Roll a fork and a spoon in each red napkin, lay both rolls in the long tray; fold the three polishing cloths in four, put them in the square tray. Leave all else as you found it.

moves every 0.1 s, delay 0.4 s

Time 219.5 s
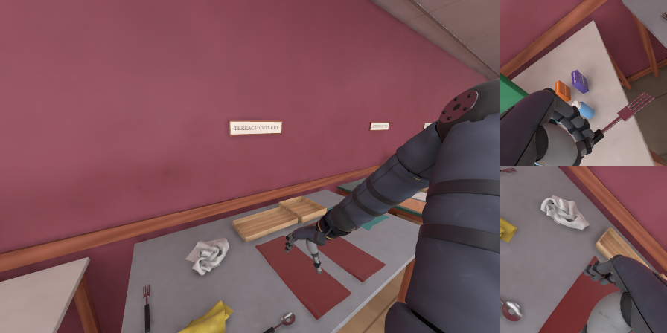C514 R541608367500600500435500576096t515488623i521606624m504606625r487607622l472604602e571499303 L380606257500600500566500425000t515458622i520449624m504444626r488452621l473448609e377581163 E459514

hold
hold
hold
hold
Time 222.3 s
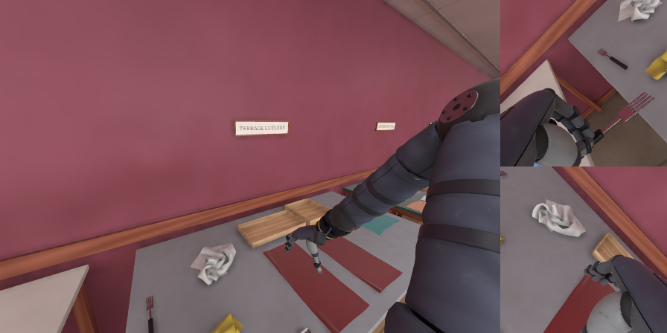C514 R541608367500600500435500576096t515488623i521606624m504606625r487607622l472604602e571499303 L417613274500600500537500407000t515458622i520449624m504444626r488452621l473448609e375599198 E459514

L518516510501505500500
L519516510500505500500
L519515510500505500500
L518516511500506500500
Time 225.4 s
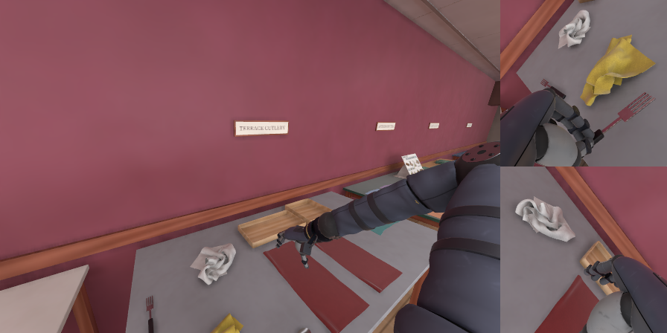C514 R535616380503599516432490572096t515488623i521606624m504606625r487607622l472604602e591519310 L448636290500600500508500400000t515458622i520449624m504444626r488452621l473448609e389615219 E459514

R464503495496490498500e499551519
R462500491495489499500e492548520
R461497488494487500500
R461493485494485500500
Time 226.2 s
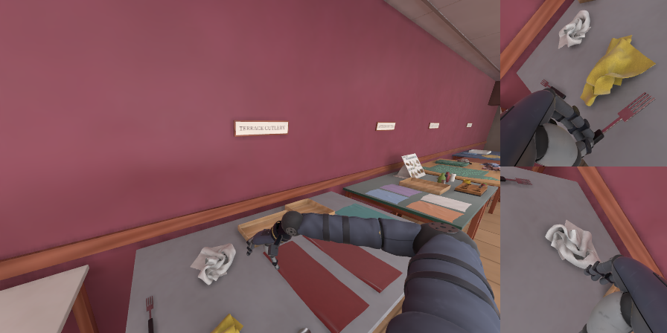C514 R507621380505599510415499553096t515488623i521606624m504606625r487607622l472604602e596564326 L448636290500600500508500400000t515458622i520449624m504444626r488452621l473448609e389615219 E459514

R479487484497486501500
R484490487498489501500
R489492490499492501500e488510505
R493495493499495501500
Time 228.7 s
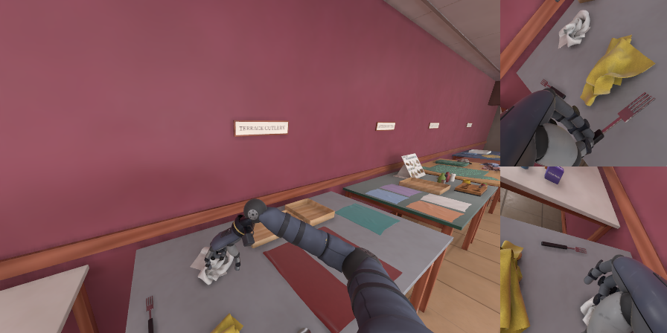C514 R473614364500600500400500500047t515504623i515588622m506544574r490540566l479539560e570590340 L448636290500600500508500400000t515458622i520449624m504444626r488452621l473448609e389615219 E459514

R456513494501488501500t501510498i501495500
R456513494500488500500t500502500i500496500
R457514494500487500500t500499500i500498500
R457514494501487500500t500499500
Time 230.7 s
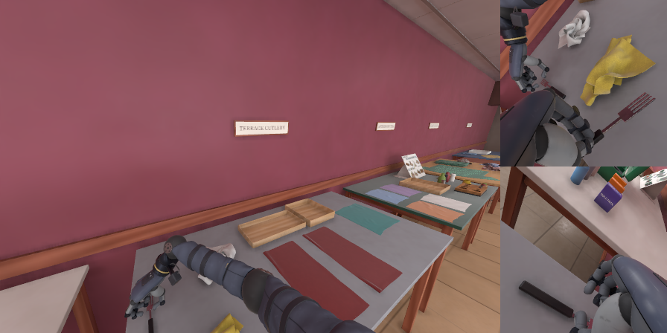C514 R415649355500600500414500448013t517527606i517567608m506543574r490540566l478539560e504603336 L448636290500600500508500400000t515458622i520449624m504444626r488452621l473448609e389615219 E459514

R498516502
R499516501
R500515501
R500511501
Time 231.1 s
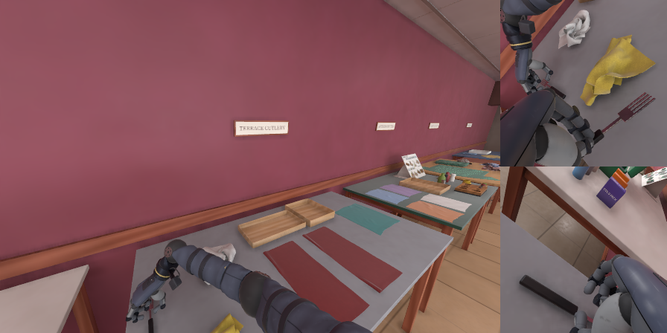C514 R414654356500600500414500448013t517527606i517567608m506543574r490540566l478539560e502604334 L448636290500600500508500400000t515458622i520449624m504444626r488452621l473448609e389615219 E459514

R500507500
hold
hold
hold
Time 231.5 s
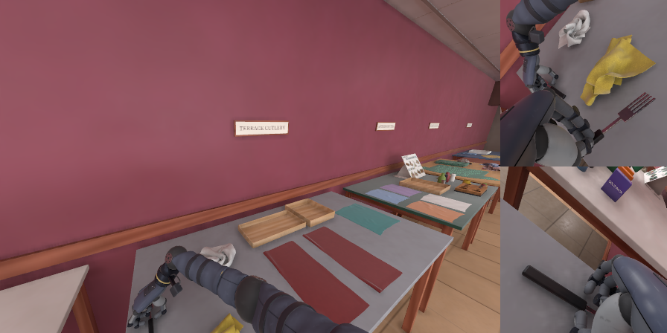C514 R414661356501600500414500448013t517527606i517567608m506543574r490540566l478539560e500605332 L448636290500600500508500400000t515458622i520449624m504444626r488452621l473448609e389615219 E459514

R500501500
R500502500
Ri500501500
hold
Ri500501501
hold
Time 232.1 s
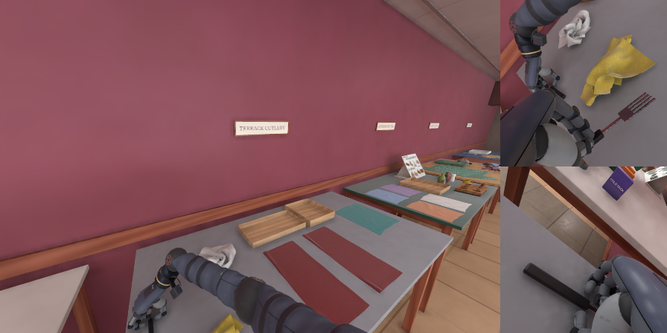C514 R414663356500600500414500448013t517527606i517566607m506543574r490540566l478539560e499605331 L448636290500600500508500400000t515458622i520449624m504444626r488452621l473448609e389615219 E459514

Rt500504500i500497501
Rt500505500i500496501
R501502499i500495500
R501502500i500495500
Rt500501500i500495500
Rt500501500
Rt500503500i500496501
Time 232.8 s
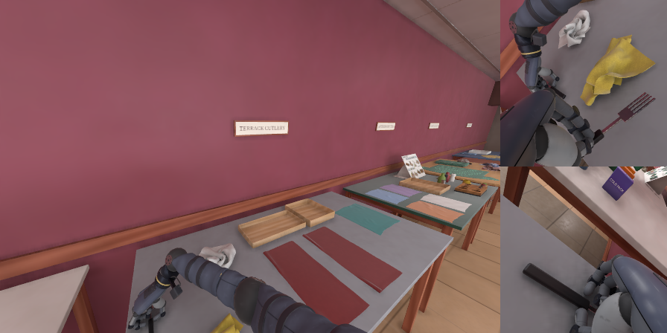C514 R414663356500600500414500448008t517531606i518564608m506543574r490540566l478539560e499605332 L448636290500600500508500400000t515458622i520449624m504444626r488452621l473448609e389615219 E459514

Rt500499500i500499500
Rt501502499i501498499m500500498r500500498l501500498
Rt501502498i501497498m500500497r500500497
Rt501504498m500500497r500500497l501500497
Ri500496499m500500497r500500497
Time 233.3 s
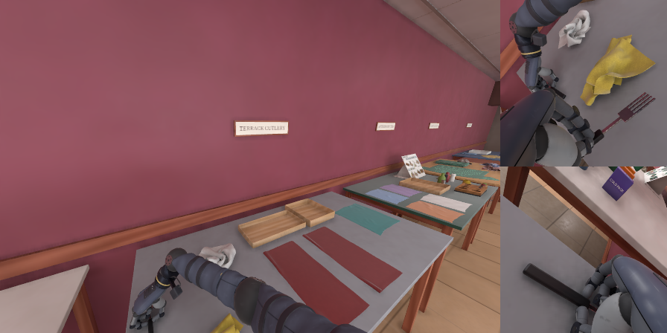C514 R414663356500600500414500448004t517533607i518559608m506543574r490540566l478539560e499605332 L448636290500600500508500400000t515458622i520449624m504444626r488452621l473448609e389615219 E459514

Rt500503499m500500497r500500497l500500498
Rm500500497r500500497l500500498
Rm500500497r500500497l500500498
hold
R501500500m500500497r500501498l500501498
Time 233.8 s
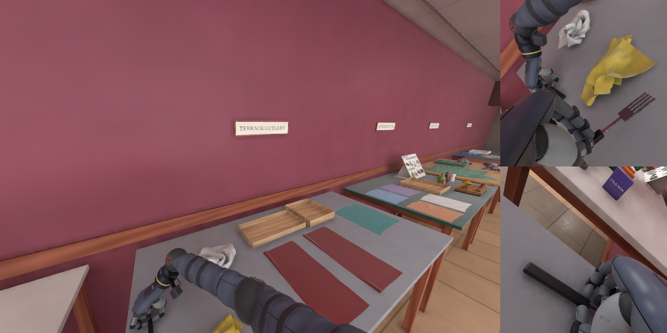C514 R414663356500600500414500448003t518533606i519559607m506544571r490540563l479539557e499605331 L448636290500600500508500400000t515458622i520449624m504444626r488452621l473448609e389615219 E459514

R501497500
R500494500
R500491500m500501499r499501499l500501499
R500490500
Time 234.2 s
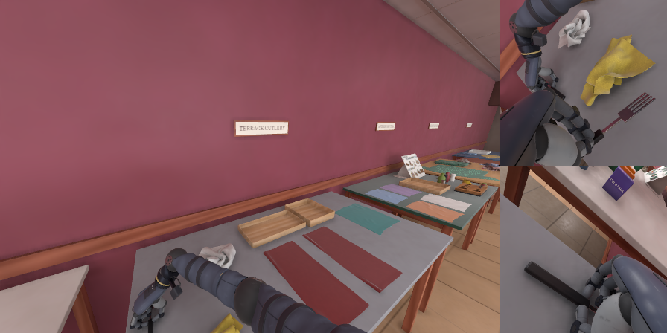C514 R414663356500600500414500448003t518533606i518559607m506544567r490540559l479539554e499605332 L448636290500600500508500400000t515458622i520449624m504444626r488452621l473448609e389615219 E459514

R500490500
R500491500
R500491500
R500491500
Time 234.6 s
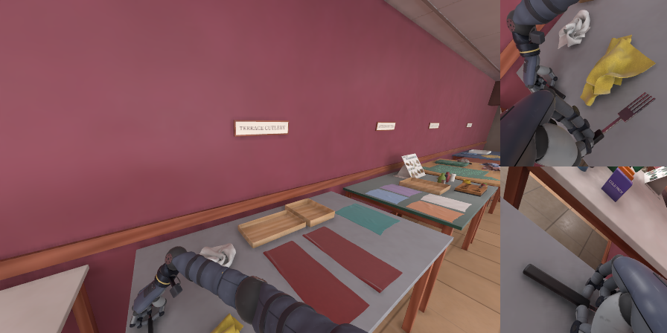C514 R414661356500600500414500448003t518533606i518559608m506544565r490541558l478541552e500605332 L448636290500600500508500400000t515458622i520449624m504444626r488452621l473448609e389615219 E459514

R500491500e503495505
R500494500
R500496500
hold
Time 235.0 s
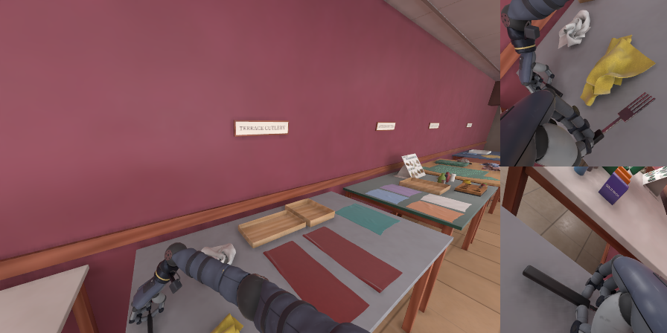C514 R414657356500600500414500448003t518533606i518559608m506545564r490542557l478541552e501604333 L448636290500600500508500400000t515458622i520449624m504444626r488452621l473448609e389615219 E459514

hold
hold
R502490499500502500500 L496499499500499500500
R504479498500504500500 L491498499500497500500
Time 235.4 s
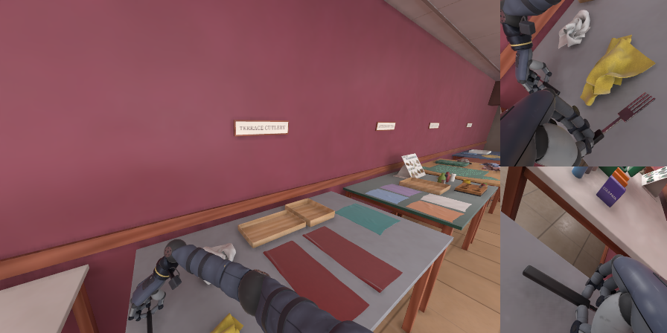C514 R414653356500600500414500448003t518533606i518559608m506545564r490542557l478541552e502603334 L448636290500600500508500400000t515458622i520449624m504444626r488452621l473448609e389615219 E459514

R507471498500506500500 L487497498500496500500
R508467497500507500500 L485497498500495500500
R510470496500510500500 L484497498500494500500
R513477494500513500500 L483497498500494500500
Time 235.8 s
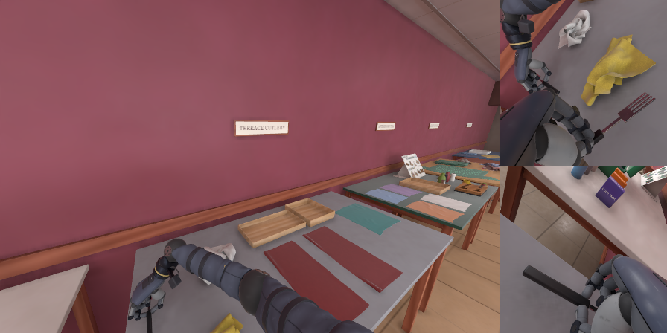C514 R414652356500600500414500449003t518533606i518559608m506545564r490542557l478541552e503602335 L447635290500600500508500400000t515458622i520449624m504444626r488452621l473448609e389615218 E459514

R515486493500514500500 L484497497500495501500
R515493492500514500500 L484497497500495501500
R515496491499515500500 L484497498500494500500
R515497492499515500500 L483497498500494500500
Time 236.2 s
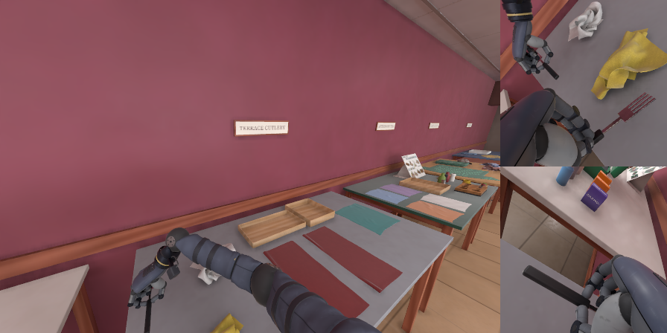C514 R418638355500600500408500460003t518533606i518559608m506545564r490542557l478541552e511602339 L441634289500600500516500401000t515458622i520449624m504444626r488452621l473448609e387613215 E459514

R516497492500515500500 L483497498500495500500e493493491
R516496492500515500500 L484497498500495500500e493492491
R515496492499515500500t499502499i501496497r500501500 L484496497500495500500
R515496492499514499500 L484497497500494500500
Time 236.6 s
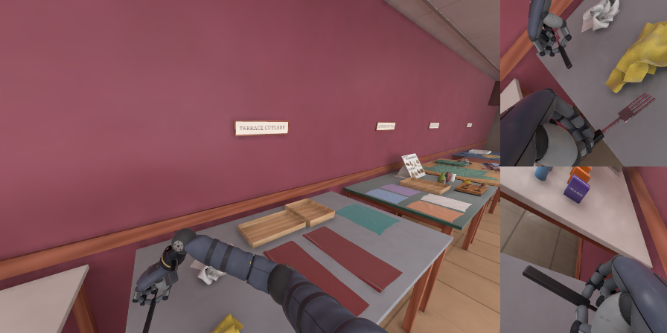C514 R424634351500600500402500481003t518533606i518559608m506545564r490542557l478541552e522604341 L434633288500600500524500403000t515458622i520449624m504444626r488452621l473448609e384612211 E459514

R515497492500514499500 L484497498500494500500
R515497492500515500500 L483497498500495501500
R515497492500515500500 L483497498500495501500
R515496492500515500500 L484497498500494500500
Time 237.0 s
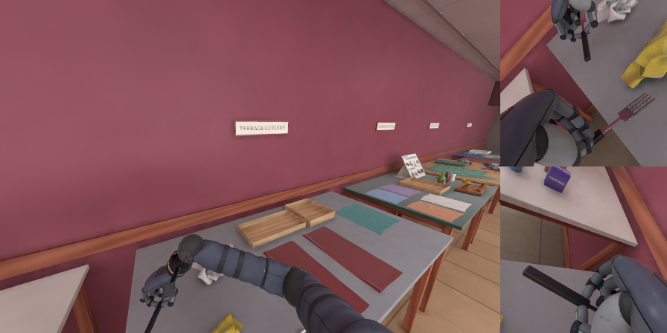C514 R431633347499600500400499505003t518533606i518559608m506545564r490542557l478541552e532607341 L426632287500600500532500405000t515458622i520449624m504444626r488452621l473448609e382609207 E459514

R515496492500515499500 L484497497500494500500
R516496492500515499500 L484497497500495500500
R516496492500515500500 L484497498500495500500
R515497492500514500500e506500500 L484497498500495500500
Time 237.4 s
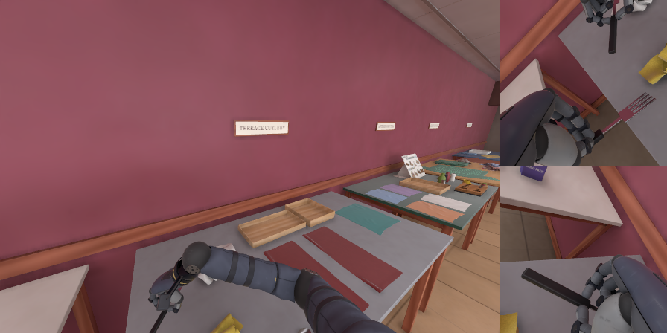C514 R438631344500600500404500527003t517534606i518559607m506545564r490542557l478541552e538608340 L419630286500600500540500408000t515458622i520449624m504444626r488452621l473448609e380607203 E459514

R515497492500514499500 L484496498500494500500
R515496492500515499500 L483496498500494500500
R515496492500515500500 L483497498500495500500
R514496492500514500500 L485497498500495500500
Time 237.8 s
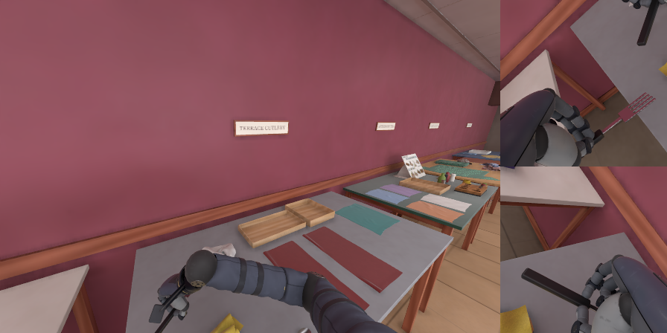C514 R445629340500600500413499549003t517534606i518559607m506545564r490542557l478541552e542610339 L411629285500600500547500412000t515458622i520449624m504444626r488452621l473448609e379606200 E459514

R511498494499511499500 L489498498500496501500
R507499496499507499500 L492498499500497501500
R504499498
hold
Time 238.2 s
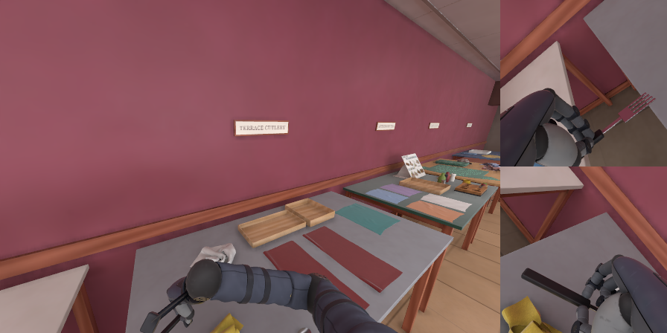C514 R452628337499600501426499568003t517534606i518559607m506545564r490542557l478541552e543610338 L404627284500600500555500416000t515458622i520449624m504444626r488452621l473448609e378604197 E459514

hold
hold
L500500500
hold
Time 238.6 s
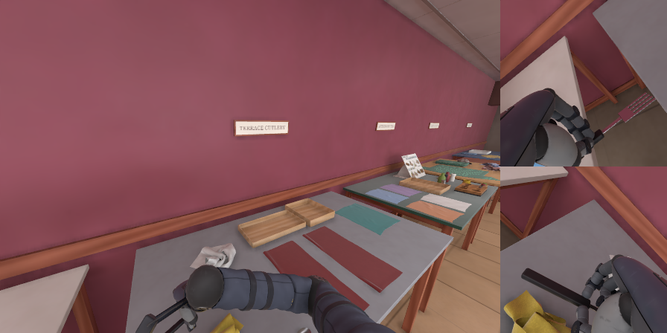C514 R455627335500600500435500576003t517534606i518559607m506545564r490542557l478541552e543611338 L400627284500600500559500419000t515458622i520449624m504444626r488452621l473448609e378603196 E459514

B500500497
B500500492
B500500485
B500500479
B500500474
B500500469
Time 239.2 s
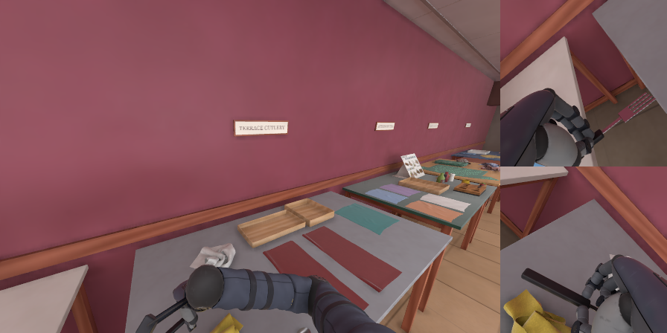C514 R455627335500600500435500576003t517534606i518559607m506545564r490542557l478541552e542611338 L400627284500600500559500419000t515458622i520449624m504444626r488452621l473448609e378603196 E459514

R501500500 B500500464
B500500458
L501499501 B500500453
B500500449
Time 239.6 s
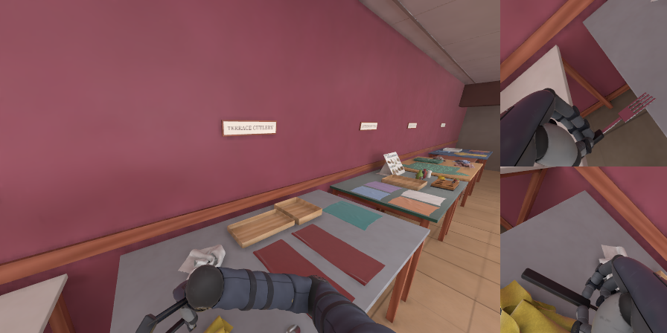C514 R455627335500600500435500576003t517534606i518559607m506545564r490542557l478541552e541611338 L400627284500600500559500419000t515458622i520449624m504444626r488452621l473448609e378603194 E459514

R501500500501501500500 B500500445
B500500440
B500500436
L501500500 B500500432
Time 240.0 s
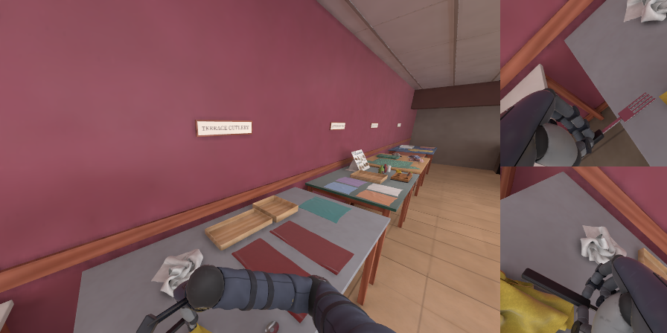C514 R456627335500600500435500576003t517534606i518559607m506545564r490542557l478541552e540611338 L400627284500600500559500419000t515458622i520449624m504444626r488452621l473448609e378603194 E459514

B500500429
B500500426
L500500500500501500500 B500500424
B500500422
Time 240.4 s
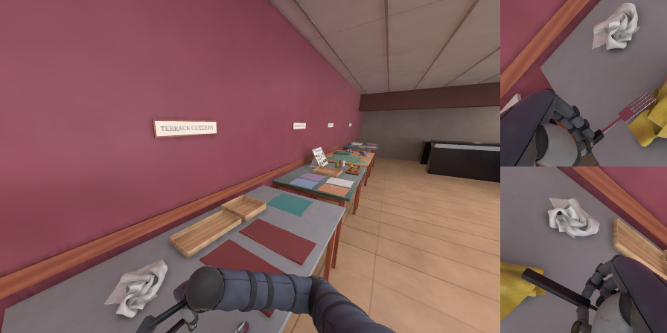C514 R456627335500600501435500576003t517534606i518559607m506545564r490542557l478541552e540611339 L400627284500600500559500419000t515458622i520449624m504444626r488452621l473448609e378603193 E459514

B500500420
L501499500 B500500418
B500500417
R501499500 B500500416
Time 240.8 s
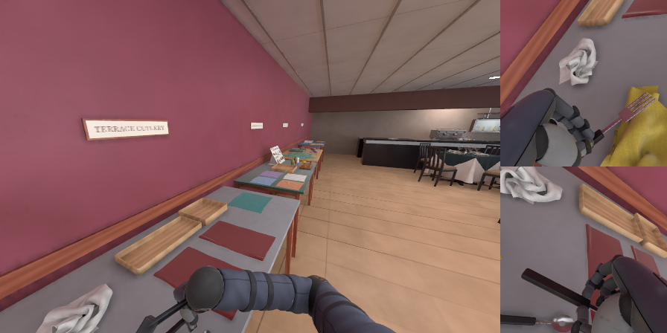C514 R456627335500600501435500576003t517534606i518559607m506545564r490542557l478541552e539611339 L400627284500600500558500418000t515458622i520449624m504444626r488452621l473448609e378603192 E459514

B500500416
B500500417
R500500500 B500500417
B500500418
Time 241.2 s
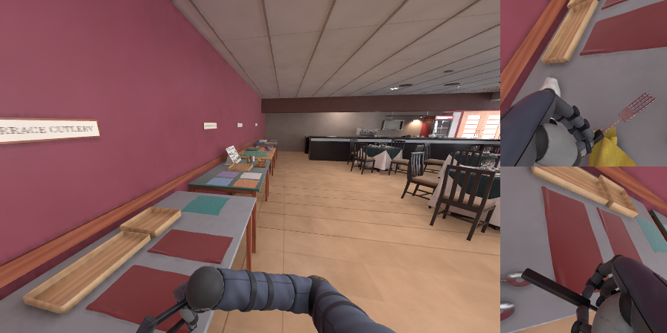C514 R456627335500600501435500576003t517534606i518559607m506545564r490542557l478541552e539611339 L401627284500600500558500418000t515458622i520449624m504444626r488452621l473448609e378603192 E459514

B500500420
B500500422
B500500423
B500500426
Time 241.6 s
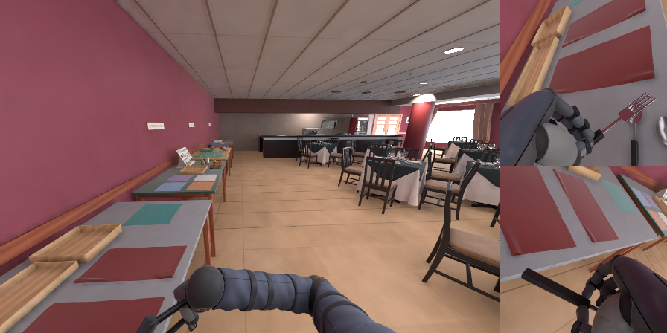C514 R456627335500600501435500576003t517534606i518559607m506545564r490542557l478541552e539611339 L401627284500600500558500418000t515458622i520449624m504444626r488452621l473448609e378603192 E459514

B500500429
L500500499 B500500433
B500500436
B500500440
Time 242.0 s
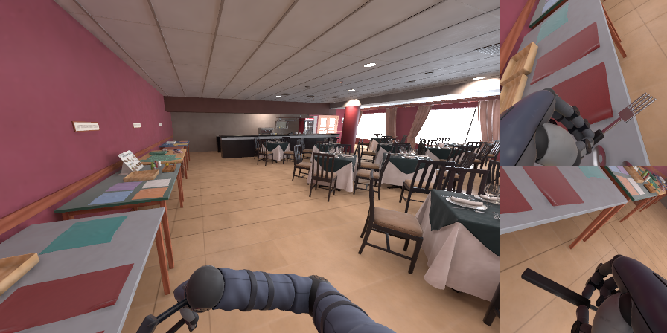C514 R456627335500600501435500576003t517534606i518559607m506545564r490542557l478541552e539611339 L401627284500600500558500418000t515458622i520449624m504444626r488452621l473448609e378603193 E459514

B500500445
B500500450
R499500499 B500500454
B500500458
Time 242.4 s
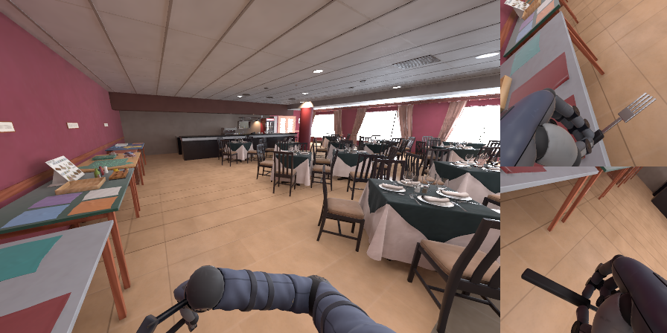C514 R456627335500600501435500576003t517534606i518559607m506545564r490542557l478541552e540611338 L400627284500600500558500418000t515458622i520449624m504444626r488452621l473448609e378603193 E459514

B500500464
L499500499 B500500470
B500500475
B500500480
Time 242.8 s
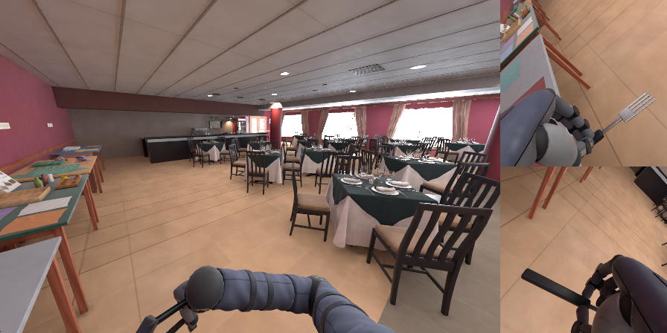C514 R456627335500600501435500576003t517534606i518559607m506545564r490542557l478541552e541611338 L400627284500600500558500418000t515458622i520449624m504444626r488452621l473448609e378603194 E459514

L500499499500499500500 B500500486
R499499499 B500500492
hold
B504500500
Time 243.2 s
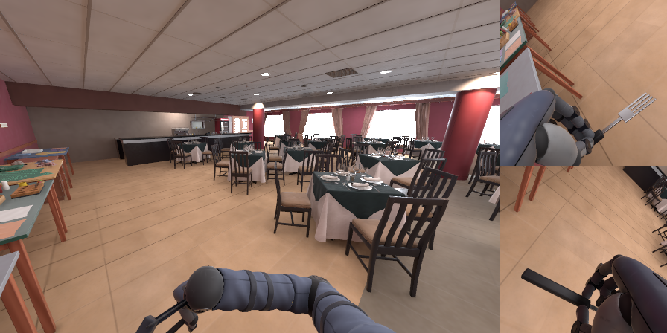C514 R456627335500600501435500576003t517534606i518559607m506545564r490542557l478541552e542611338 L400627284500600500558500418000t515458622i520449624m504444626r488452621l473448609e378603195 E459514

R500500500 B511500501
B518500501
R498502502499499500500 B524500501
R499501502 B530500500
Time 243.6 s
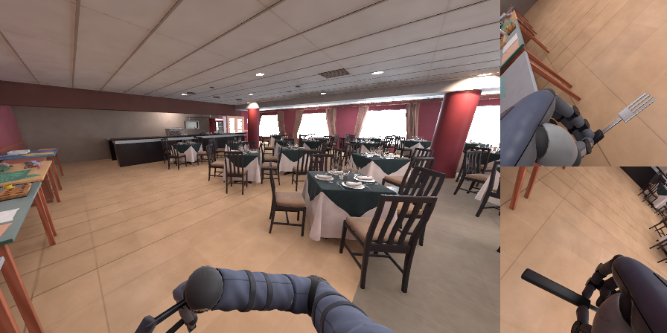C514 R455627335500600501435500576003t517534606i518559607m506545564r490542557l478541552e542611338 L400627284500600500559500419000t515458622i520449624m504444626r488452621l473448609e377603196 E459514

R500500501 B536500500
B542500500
B547500501
B552500501
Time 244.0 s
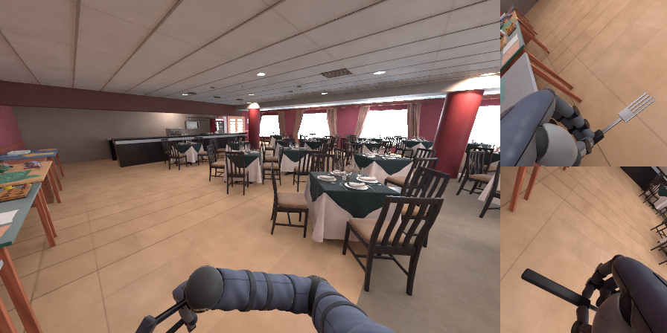C514 R455627335500600500435500576003t517534606i518559607m506545564r490542557l478541552e543611336 L400627284500600500559500419000t515458622i520449624m504444626r488452621l473448609e379603195 E459514

B556500500
B560500500
Rt501502499 B563500500
B566500500
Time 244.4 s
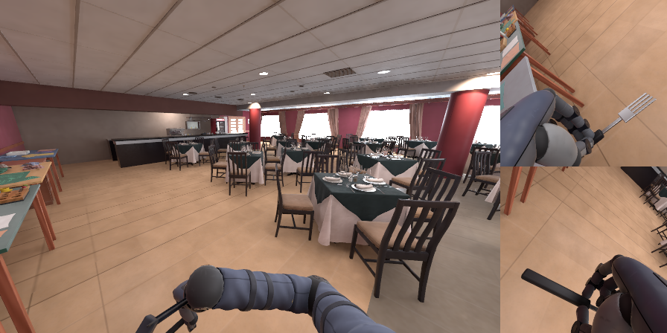C514 R455627335500600500435500576003t517534606i518559607m506545564r490542557l478541552e544611336 L400627284500600500559500419000t515458622i520449624m504444626r488452621l473448609e379603194 E459514

B568500500
B570500501
B571500501
B571500500
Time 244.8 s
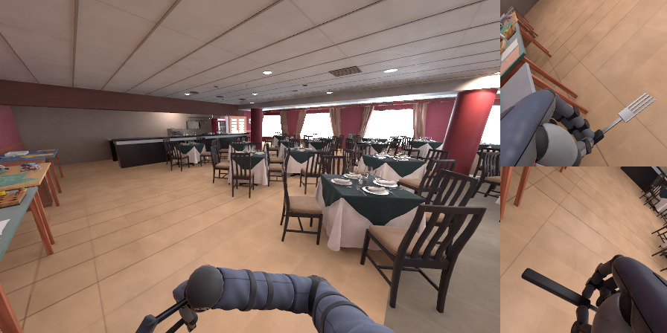C514 R455627335500600500435500576003t518533606i518559607m506545564r490542557l478541552e545611335 L400627284500600500559500419000t515458622i520449624m504444626r488452621l473448609e380603193 E459514

B570500500
B569500500
B568500501
B566500501
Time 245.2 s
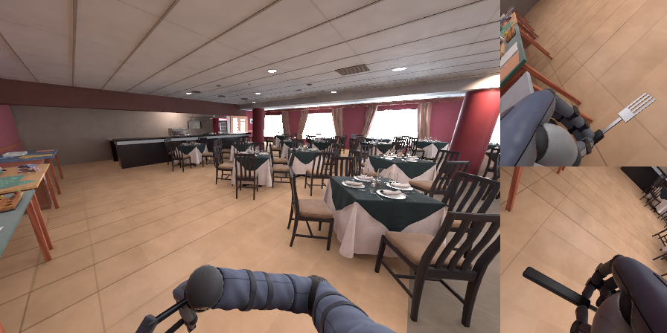C514 R455627335500600500435500576003t518533606i518559607m506545564r490542557l478541552e545611335 L400627284500600500559500419000t515458622i520449624m504444626r488452621l473448609e380603193 E459514

B563500500
B560500500
B556500500
B551500500
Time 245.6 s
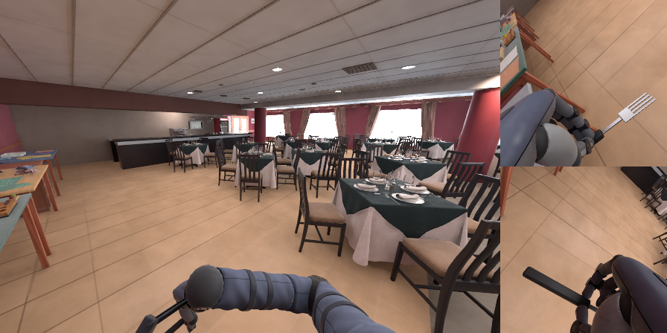C514 R455627335500600500435500576003t518533606i518559607m506545564r490542557l478541552e545611335 L400627284500600500559500419000t515458622i520449624m504444626r488452621l473448609e380603193 E459514

B547500500
B542500500
B536500500
B529500500
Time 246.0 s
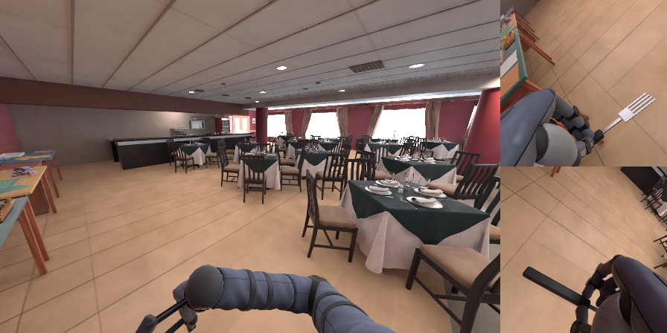C514 R455627335500600500435500576003t518533606i518559607m506545564r490542557l478541552e545611335 L400627284500600500559500419000t515458622i520449624m504444626r488452621l473448609e380603193 E459514

B523500501
B517500501
B511500500
hold
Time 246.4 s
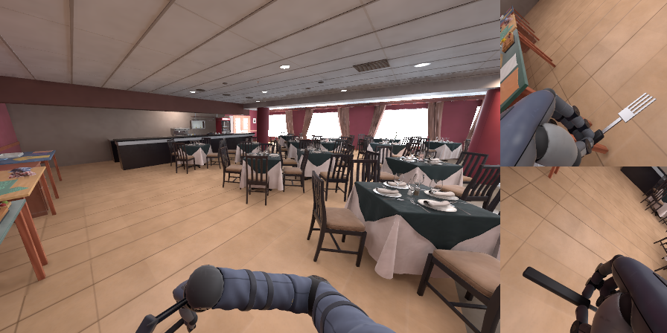C514 R456627335500600500435500576003t518533606i518559607m506545564r490542557l478541552e544611336 L400627284500600500559500419000t515458622i520449624m504444626r488452621l473448609e379603194 E459514

B500500503
B499500509
B500500516
B500500522
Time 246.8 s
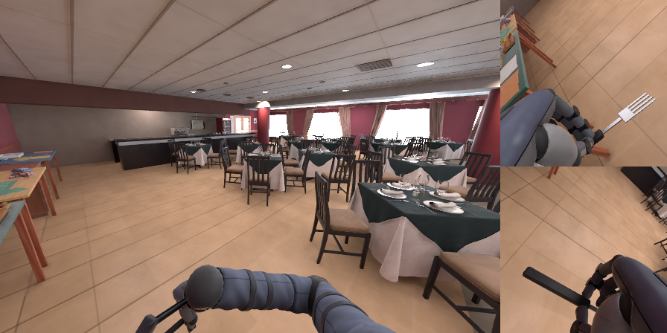C514 R456627335500600500435500576003t518533606i518559607m506545564r490542557l478541552e543611337 L400627284500600500559500419000t515458622i520449624m504444626r488452621l473448609e378603195 E459514

L498501500 B500500528
R499500499 B500500534
B500500540
B500500545
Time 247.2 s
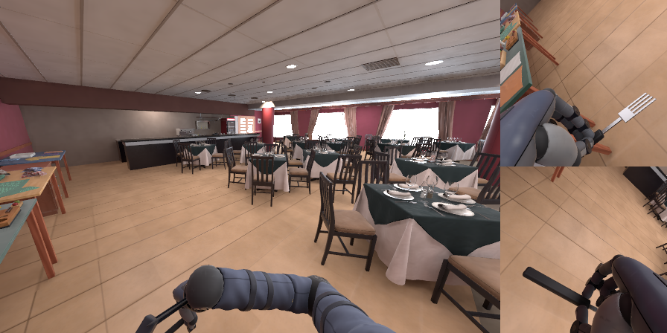C514 R455627335500600500435500576003t518533606i518559607m506545564r490542557l478541552e543611337 L400627284500600500559500419000t515458622i520449624m504444626r488452621l473448609e377603197 E459514

L500500499 B500500550
B500500556
B500500560
R500499499 B500500564
